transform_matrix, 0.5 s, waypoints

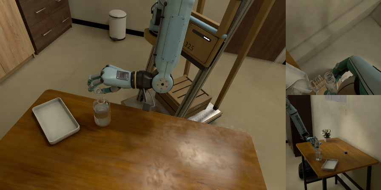R 738 192 142, 49 -55 -68, 69 -23 69, 21, tips 15 26 125, 24 61 125, 7 64 126, -10 42 56, -22 42 51. Camera 880 635 576, -45 -55 -71, -83 55 10
matrix: 0.532 0.690 0.491 0.738 0.804 -0.231 -0.548 0.192 -0.265 0.686 -0.677 0.142; gripper: 0.021; thumb: 0.015 0.026 0.125; index: 0.024 0.061 0.125; middle: 0.007 0.064 0.126; ring: -0.010 0.042 0.056; little: -0.022 0.042 0.051

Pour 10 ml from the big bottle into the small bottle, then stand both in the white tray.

matrix: 0.534 0.685 0.496 0.737 0.807 -0.240 -0.539 0.192 -0.250 0.688 -0.681 0.145; gripper: 0.006; thumb: 0.016 0.038 0.122; index: 0.023 0.056 0.124; middle: 0.006 0.057 0.124; ring: -0.011 0.042 0.056; little: -0.021 0.041 0.051
